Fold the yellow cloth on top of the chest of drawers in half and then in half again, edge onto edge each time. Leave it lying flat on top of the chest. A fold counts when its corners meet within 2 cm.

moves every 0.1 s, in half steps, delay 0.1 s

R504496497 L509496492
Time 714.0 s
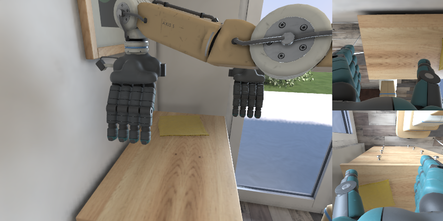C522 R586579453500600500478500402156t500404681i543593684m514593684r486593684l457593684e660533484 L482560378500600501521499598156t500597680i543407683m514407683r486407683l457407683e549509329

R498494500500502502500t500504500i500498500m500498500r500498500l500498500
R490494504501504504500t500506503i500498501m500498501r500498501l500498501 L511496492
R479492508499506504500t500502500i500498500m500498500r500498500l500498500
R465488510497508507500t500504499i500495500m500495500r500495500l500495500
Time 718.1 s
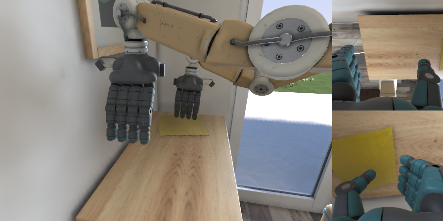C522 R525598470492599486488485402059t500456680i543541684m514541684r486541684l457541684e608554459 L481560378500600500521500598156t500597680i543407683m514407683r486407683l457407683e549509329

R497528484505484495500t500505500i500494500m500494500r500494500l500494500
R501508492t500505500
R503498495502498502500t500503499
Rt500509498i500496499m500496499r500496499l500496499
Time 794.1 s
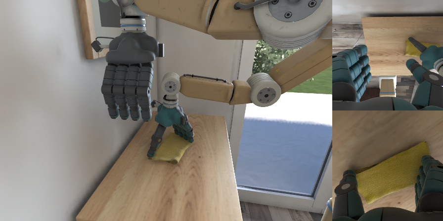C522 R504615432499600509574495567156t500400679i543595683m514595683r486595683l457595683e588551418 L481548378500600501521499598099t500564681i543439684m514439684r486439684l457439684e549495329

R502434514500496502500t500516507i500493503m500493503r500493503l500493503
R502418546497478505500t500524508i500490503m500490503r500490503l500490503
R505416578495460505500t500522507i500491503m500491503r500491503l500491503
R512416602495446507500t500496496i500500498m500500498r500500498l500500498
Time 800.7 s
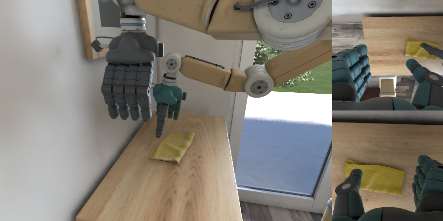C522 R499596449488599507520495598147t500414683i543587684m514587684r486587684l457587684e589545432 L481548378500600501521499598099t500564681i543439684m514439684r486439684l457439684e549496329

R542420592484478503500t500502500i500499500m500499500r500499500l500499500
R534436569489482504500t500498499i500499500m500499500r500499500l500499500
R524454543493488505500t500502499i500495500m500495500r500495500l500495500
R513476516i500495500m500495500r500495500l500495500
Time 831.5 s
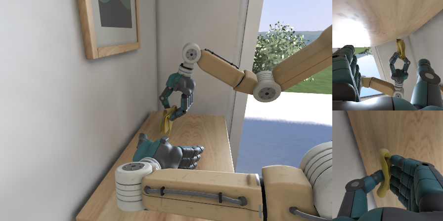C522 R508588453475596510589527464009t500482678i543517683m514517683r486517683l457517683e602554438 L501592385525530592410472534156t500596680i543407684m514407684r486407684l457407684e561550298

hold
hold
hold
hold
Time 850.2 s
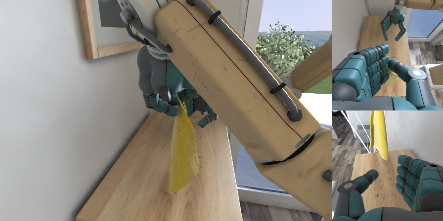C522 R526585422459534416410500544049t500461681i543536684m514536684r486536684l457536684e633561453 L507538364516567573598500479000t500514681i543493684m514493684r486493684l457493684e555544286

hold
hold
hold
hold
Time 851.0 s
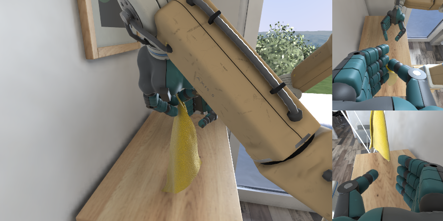C522 R526585422459534416410500544049t500461681i543536684m514536684r486536684l457536684e633561453 L507538364516567573598500479000t500514681i543493684m514493684r486493684l457493684e555544286

hold
hold
hold
hold
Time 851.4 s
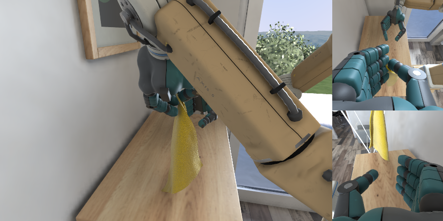C522 R526585422459534416410500544049t500461681i543536684m514536684r486536684l457536684e633561453 L507538364516567573598500479000t500514681i543493684m514493684r486493684l457493684e555544286

hold
hold
hold
R503494493t500501500i500499500m500499500r500499500l500499500 L504496497500496500500
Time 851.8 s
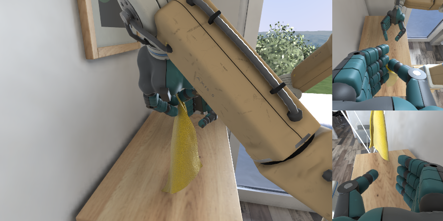C522 R526585422459534416410500544049t500461681i543536684m514536684r486536684l457536684e633561453 L507538364516567573598500479000t500514681i543493684m514493684r486493684l457493684e555544286

R504494487 L504494497500490500500
R506494477498500498500t500504499i500498499m500498499r500498499l500498499 L503490495500480502500
R509494468495500497500t500503500i500497500m500497500r500497500l500497500 L503486495500472502500
R510492464495500495500i500498500m500498500r500498500l500498500 L505486493500464500500
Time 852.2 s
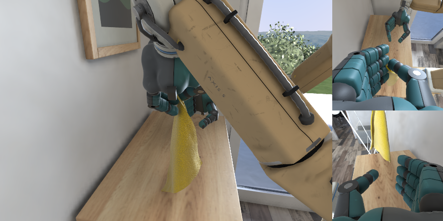C522 R527585419459533415410501544046t500463680i543535684m514535684r486535684l457535684e634562452 L507537364507567574599500490000t500514681i543493684m514493684r486493684l457493684e557546285

R511490459493500495500i500498500m500498500r500498500l500498500 L505486493500460500500
R511490459493500495500t500502500 L505486495500460500500i500505498
R511490459493500495500t500501500 L506486499500460500500
R511488459493500495500t500503500i500498500m500498500r500498500l500498500 L504490499500458502500
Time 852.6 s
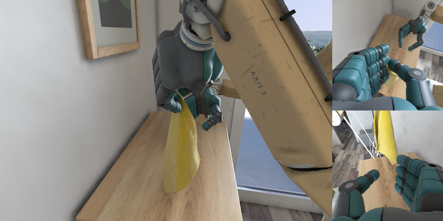C522 R529583411460531414411507544042t500465680i543533684m514533684r486533684l457533684e636565449 L507535364486567573598500520000t500514681i543493684m514493684r486493684l457493684e562552286

R512488461493500497500t500501500 L502492500500460502500
R510486464493500497500t500503500 L504496499500464502500
R509488468493500497500t500501500 L506496499500470500500
R508490478495500497500 L506498499500478500500
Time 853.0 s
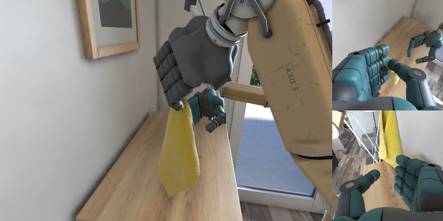C522 R531581403460527412411512544039t500466680i543531684m514531684r486531684l457531684e638568444 L507534364465566566588501547000t500514681i543493684m514493684r486493684l457493684e569558296

R505492485t500499500 L504498497500486500500
L504498497
hold
hold
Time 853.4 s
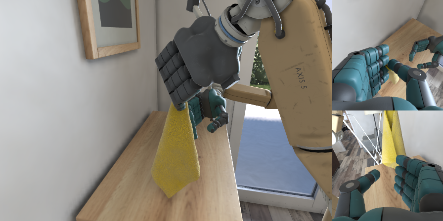C522 R531581401461526412411514544039t500466680i543531684m514531684r486531684l457531684e638569443 L507534364459567563584500554000t500514681i543493684m514493684r486493684l457493684e573560302

R504496497
hold
hold
L502498498500502500500
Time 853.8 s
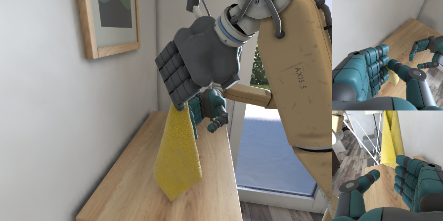C522 R531581401461526412411514544039t500466680i543531684m514531684r486531684l457531684e638569443 L507534364460567563584500554000t500514681i543493684m514493684r486493684l457493684e573559303

L501498496500508500500
L499496496500514500500
L499496494500520500500
L499498496500528500500
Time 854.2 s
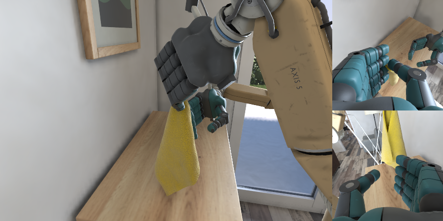C522 R531581401461526412411514544039t500466680i543531684m514531684r486531684l457531684e638569443 L507534364463567564587500550000t500514681i543493684m514493684r486493684l457493684e571559299

L501498496500536500500
L501496494502538500500
L499494494502538500500
L497496494500538498500
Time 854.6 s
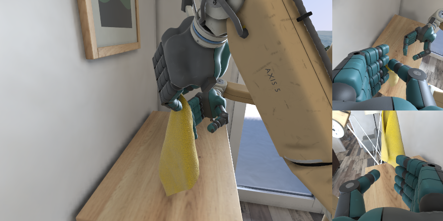C522 R531581401461526412411513544039t500466680i543531684m514531684r486531684l457531684e638569443 L507534364482567572597500524000t500514681i543493684m514493684r486493684l457493684e564554289

L497496496500534500500
L499496496502530500500
L504496497502524500500
L501496496500516500500
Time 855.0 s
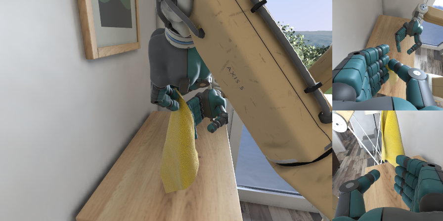C522 R531581401461526412411514544039t500466680i543531684m514531684r486531684l457531684e638569443 L507534364499567574600500501000t500514681i543493684m514493684r486493684l457493684e558548285

L501496496500508500500
L504496497500504500500
hold
hold
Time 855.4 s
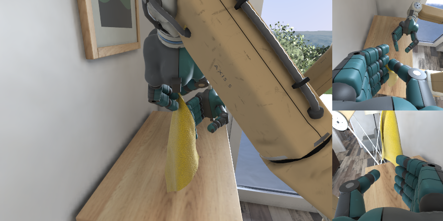C522 R531581401461526412411513544039t500466680i543531684m514531684r486531684l457531684e638569443 L507534364506567574600500493000t500514681i543493684m514493684r486493684l457493684e556546285

hold
L501498496
hold
hold
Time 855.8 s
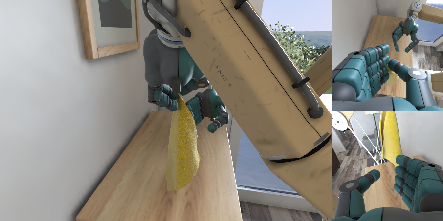C522 R531581401461526412411514544039t500466680i543531684m514531684r486531684l457531684e638569443 L507534364505567574600500493000t500514681i543493684m514493684r486493684l457493684e556546285

hold
L504496497
hold
hold
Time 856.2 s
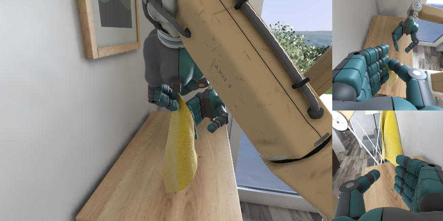C522 R531581401461526412411514544039t500466680i543531684m514531684r486531684l457531684e638569443 L507534364505567574600500493000t500514681i543493684m514493684r486493684l457493684e556546285

hold
hold
hold
hold
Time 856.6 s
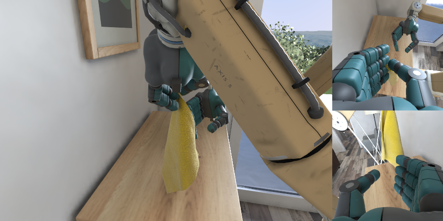C522 R531581401461526412411514544039t500466680i543531684m514531684r486531684l457531684e638569443 L507534364505567574600500493000t500514681i543493684m514493684r486493684l457493684e556546285

hold
hold
hold
hold
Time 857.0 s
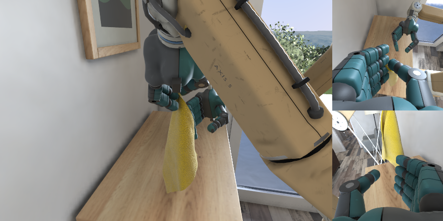C522 R531581401461526412411514544039t500466680i543531684m514531684r486531684l457531684e638569443 L507534364505567574600500493000t500514681i543493684m514493684r486493684l457493684e556546285

hold
hold
hold
hold
